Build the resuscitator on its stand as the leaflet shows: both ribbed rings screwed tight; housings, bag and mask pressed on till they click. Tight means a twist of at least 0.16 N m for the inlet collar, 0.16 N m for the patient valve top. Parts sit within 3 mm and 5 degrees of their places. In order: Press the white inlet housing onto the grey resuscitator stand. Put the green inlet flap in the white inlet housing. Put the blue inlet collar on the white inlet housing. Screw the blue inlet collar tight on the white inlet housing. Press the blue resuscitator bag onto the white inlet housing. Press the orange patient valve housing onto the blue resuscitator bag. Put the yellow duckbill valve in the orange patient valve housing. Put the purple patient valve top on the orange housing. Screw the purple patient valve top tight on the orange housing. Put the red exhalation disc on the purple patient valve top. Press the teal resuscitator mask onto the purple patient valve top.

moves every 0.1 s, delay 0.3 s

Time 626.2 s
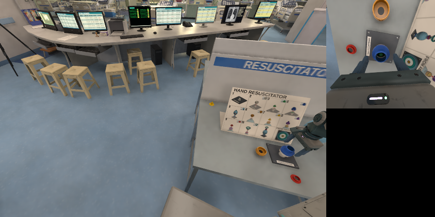C545 R677668337500600500500500600073e632578267

R501513500
R500508500
R499504500
hold
hold
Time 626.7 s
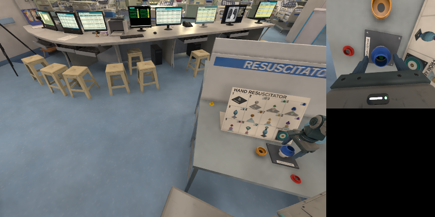C545 R677674336500600500500500600073e633581267

hold
hold
R500500500500500500473
hold
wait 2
R500500499500504500500
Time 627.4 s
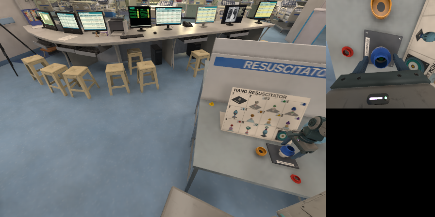C545 R677675337500600500500500600058e633581268

R500501499500511500500
R500502499500525500500e499499502
R500502499500541500500
R500502500500551501500
R500502500500555501500
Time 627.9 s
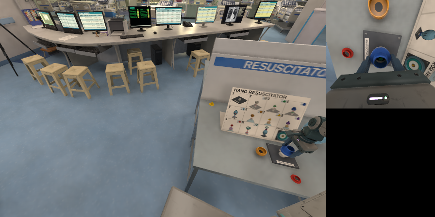C545 R677675337500600500518500598057e633581268

R500502500500555500500
R500502500500555500500
R501502500500556500500
R501502500500556500500e493495510
R501503500500556500500
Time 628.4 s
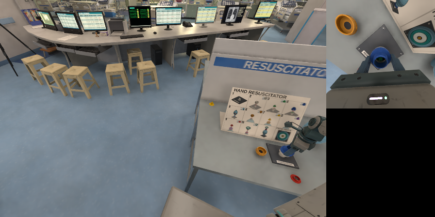C545 R677675337500600500586500552057e629576274

R501503501500555500500
R501503501500555500500
R502503501501556500500
R502503501501556500500
R502503500501556500500
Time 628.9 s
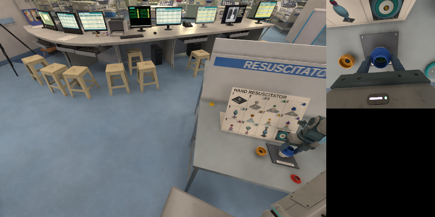C545 R677675337500600499590500457057e624573280

R502503500501556500500e494499510
R502503500501556500500
R502503500501555500500
R502503500501555500500
R502503499501556500500
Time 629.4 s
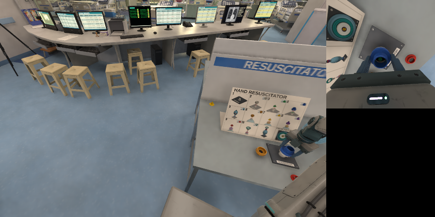C545 R676675337500600499512499401057e620572286

R502503499500556500500
R502503499500556500500
R502504498500556500500
R502504498500556500500e492502511
R501504498499555500500e492502511
